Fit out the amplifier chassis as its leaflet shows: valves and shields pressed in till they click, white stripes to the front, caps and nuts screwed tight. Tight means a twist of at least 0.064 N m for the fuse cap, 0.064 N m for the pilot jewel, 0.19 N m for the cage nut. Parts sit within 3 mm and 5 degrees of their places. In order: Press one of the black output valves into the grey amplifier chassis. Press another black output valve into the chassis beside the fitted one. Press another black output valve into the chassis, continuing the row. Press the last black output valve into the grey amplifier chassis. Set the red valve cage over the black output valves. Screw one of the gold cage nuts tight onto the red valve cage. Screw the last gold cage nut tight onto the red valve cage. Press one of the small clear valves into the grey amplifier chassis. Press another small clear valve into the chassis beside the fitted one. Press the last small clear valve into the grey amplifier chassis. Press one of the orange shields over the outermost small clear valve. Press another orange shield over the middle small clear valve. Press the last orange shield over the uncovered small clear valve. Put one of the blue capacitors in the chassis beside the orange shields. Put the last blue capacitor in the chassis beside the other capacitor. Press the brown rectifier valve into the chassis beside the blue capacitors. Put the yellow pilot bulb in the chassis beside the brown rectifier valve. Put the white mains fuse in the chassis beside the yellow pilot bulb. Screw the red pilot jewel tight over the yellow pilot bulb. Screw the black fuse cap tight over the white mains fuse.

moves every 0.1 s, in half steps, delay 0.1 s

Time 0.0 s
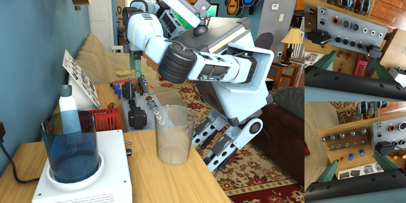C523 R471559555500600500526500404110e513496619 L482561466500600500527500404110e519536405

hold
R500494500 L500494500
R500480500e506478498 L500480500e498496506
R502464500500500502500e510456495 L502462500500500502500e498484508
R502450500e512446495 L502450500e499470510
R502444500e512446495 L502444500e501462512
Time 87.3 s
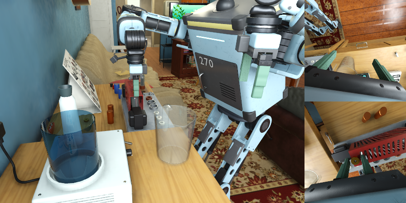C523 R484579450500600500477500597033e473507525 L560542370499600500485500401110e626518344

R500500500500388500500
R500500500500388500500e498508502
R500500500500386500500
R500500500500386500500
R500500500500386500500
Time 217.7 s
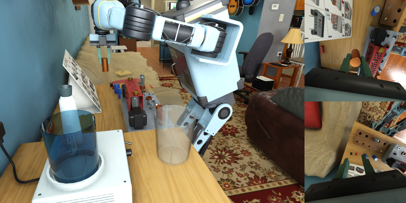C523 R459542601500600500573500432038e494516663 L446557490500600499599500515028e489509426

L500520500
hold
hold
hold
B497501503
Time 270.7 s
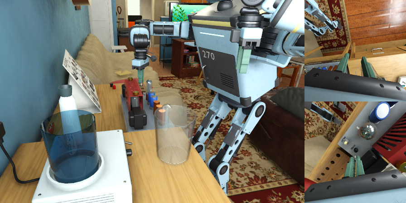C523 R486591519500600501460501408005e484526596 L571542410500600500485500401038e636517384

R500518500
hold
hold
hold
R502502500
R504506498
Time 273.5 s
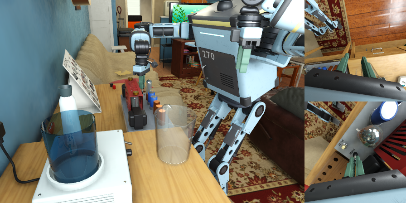C523 R487597519500600500460500408005e484529594 L571542410500600500485500401038e636517384

R500490500
R500494500
R498500502
R498504502
R500506500
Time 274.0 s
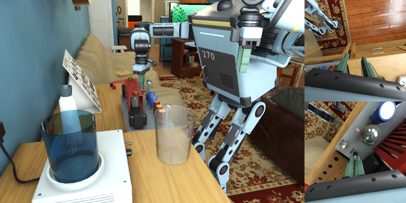C523 R486596519500600500460500408005e484529595 L571542410500600500485500401038e636517384

R500508498
R502506498
R504504498
R504502500
R502502504
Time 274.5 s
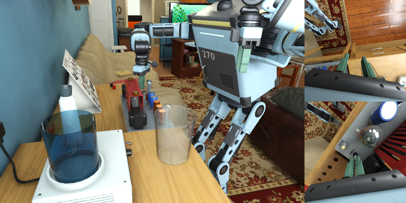C523 R487597518500600500460500408005e484530594 L571542410500600500485500401038e636517384

R500502506
R498502506
R496502502
R494502500
R494502496
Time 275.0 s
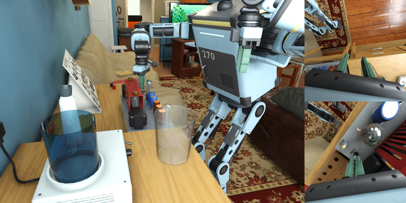C523 R486597519500600500460500408005e484530595 L571542410500600500485500401038e636517384

R496502494
R500502494
R504500494
R506498494
R506500496
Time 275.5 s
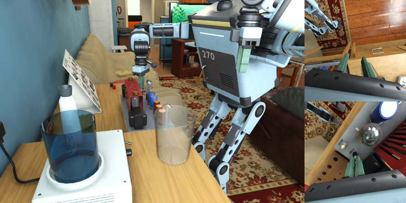C523 R486597518500600501459501409005e484530594 L570542410500600500485500401038e636517384

R504502498
R500502502
hold
hold
hold
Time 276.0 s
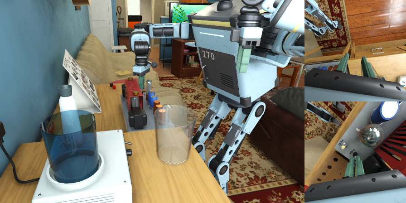C523 R486598519500600500460500408005e484530595 L571542410500600500485500401038e636517384

R500506500
R500512500
R500516500
R500514500
R500514500
R500512500
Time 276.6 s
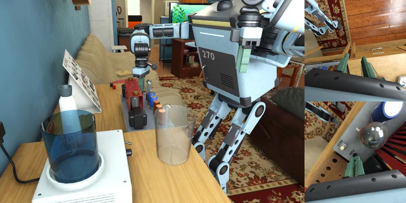C523 R486600519500600500460500409005e484531594 L571542410500600500485500401038e636517384

hold
hold
hold
R502500498500500500514
R502500498500500500512
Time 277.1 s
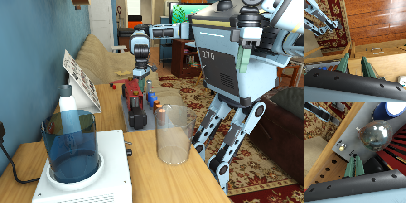C523 R486602519500600500460500409005e484532594 L570542410500600500485500401038e636517384

R500500500
hold
hold
hold
R500480500
R498458502e500474506
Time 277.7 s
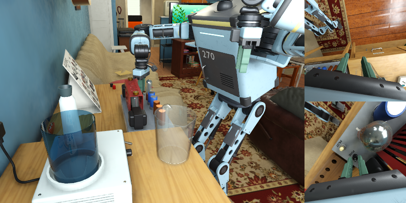C523 R486602519500600500460500408017e484532594 L571542410500600500485500401038e636517384

R494430508e501460514
R487414519e505456524
R466432544e511468549
R444466571e520486571
R433502589e526502577
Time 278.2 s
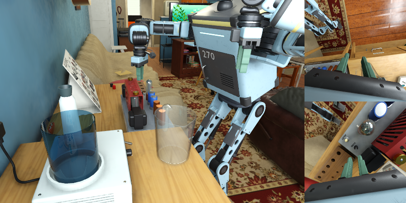C523 R482585523500600500460500408017e485523600 L571542410500600500485500401038e636517384

R429524592
R429536592
R427534588500500500500
R427536588
R427538588
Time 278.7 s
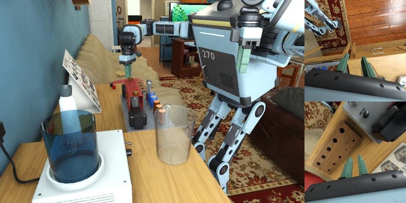C523 R464590547500600500460500408017e493526618 L571542410500600500485500401038e637517384

R429536590
R429534592e515504523
R429532590e509502515
R433534585
R450546565
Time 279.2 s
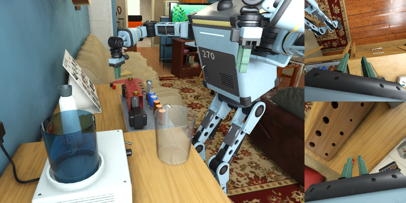C523 R444600572501600500460500408017e497529625 L571542410500600500485500401038e637517384

R468552542
R485546519
R496534506
R500518500
hold
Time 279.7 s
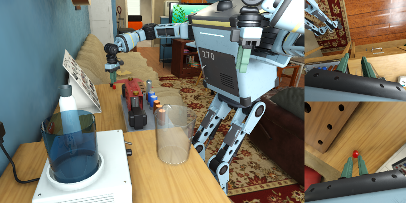C523 R436612582501600500460500408017e496533624 L570542410500600500485500401038e636517384

R500500498
hold
hold
R500500500
R500500500500500500520
hold
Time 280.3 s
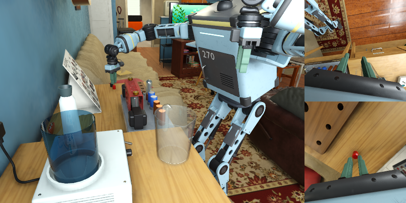C523 R436612582500600500460500408017e496534624 L571542410500600500485500401038e636517384

R498502500
hold
R500506500
R500518500
R500526498
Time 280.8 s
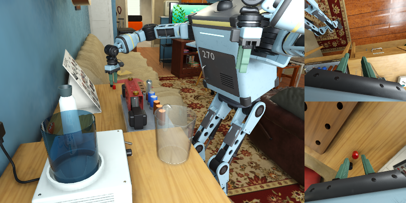C523 R436613582500600500460500408037e496534624 L571542410500600500485500401038e636517384

R500524496
R500516498
hold
hold
hold
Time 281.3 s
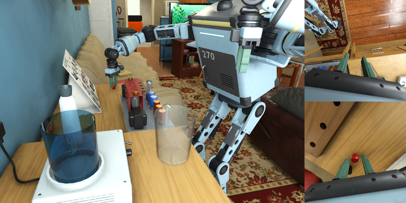C523 R436618582500600500460500408037e496536623 L571542410500600500485500401038e636517384

R500500500500500500479
hold
hold
hold
hold
R500500500500500500493
hold
R500500500500500500504
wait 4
R511490489500490500500
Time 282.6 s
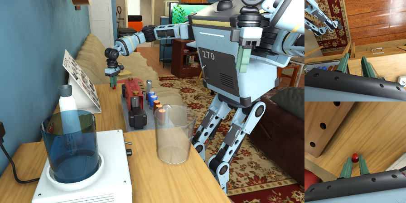C523 R436618582500600500460500408021e496536623 L571542410500600500485500401038e636517384

R525480475500478500500
R542474456500462500500
R559472439500446500500
R574466424500434500500e500482502
R585462416500426500500e496480496
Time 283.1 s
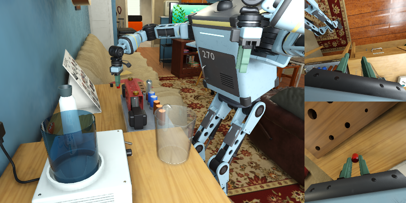C523 R447612571500600500492500400021e497534625 L571542410500600500485500401038e636517384

R585460414500422498500
R587458414500420498500
R587458414500420498500
R589460413500422500500
R589460413500424500500e471480446
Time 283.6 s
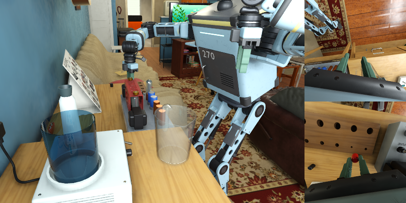C523 R470601548500600500561501421021e494530621 L571542410500600500485500401038e637517384

R589460413500422498500
R587460414500424498500
R580464422500432498500
R566478435500444500500
R551496451500456500500
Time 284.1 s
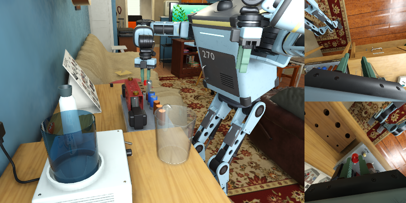C523 R493591526500600500597500478021e486526604 L571542410500600500485500401038e636517384

R527516473500476498500
R508526492498492498500
R500520500498498500500
R498508502
hold
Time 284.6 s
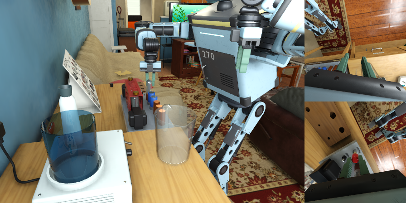C523 R498594521500600500600500494021e484528596 L570542410500600500485500401038e636517384

hold
R500504504
R500508506
R500522504
R500532502
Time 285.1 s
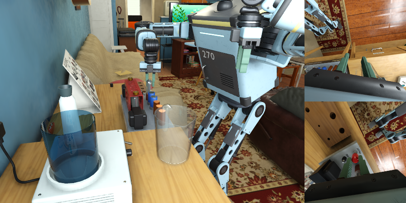C523 R498596522500600500600500493021e485528597 L571542410500600500485500401038e636517384

R502530500
R500520500500504500500e500504494
R500512500500530500500e500500496
R500514500500556500500
R498514500500568500500
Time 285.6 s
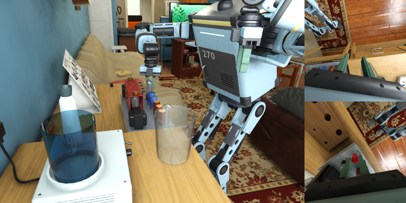C523 R498600522499600500598501479022e485530596 L571542410500600500485500401038e637517384

R498510500500570498500
R500508502500572498500
R500508502500566500500
R500508502500542500500
R500508502500516500500
